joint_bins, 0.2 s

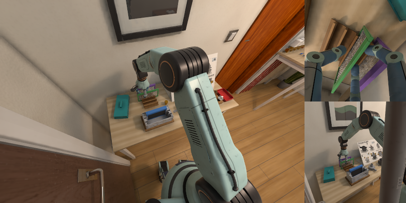R joints -24 43 77 -3 53 9, 534 249 918, 0 1 -100, 96 29 0, 41, tips 0 -28 148, 24 14 148, -25 14 148. Torso joints 284. Base. Camera 43 207 1523, 56 -3 -83, -5 -100 0

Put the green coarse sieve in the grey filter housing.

128 128 128 128 128 128 48 128 134 128 124 126 127 133 126 127 128 128 128 128
